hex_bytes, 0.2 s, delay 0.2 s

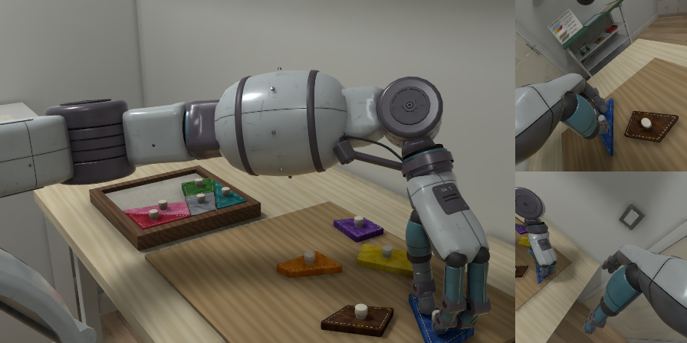R 303 187 441, 0 100 0, 73 0 68, 119, tips 21 -13 152, 30 130 154, 6 130 155. L 222 436 651, 0 100 0, -39 0 92, 17, tips 22 -38 153, 33 -77 154, 9 -74 155. Base. Camera 476, 0 36 93, 100 1 0

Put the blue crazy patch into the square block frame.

800800800800800800000800800800800800800800800800800800800800800800F597F97F080080081F800800833801800800800
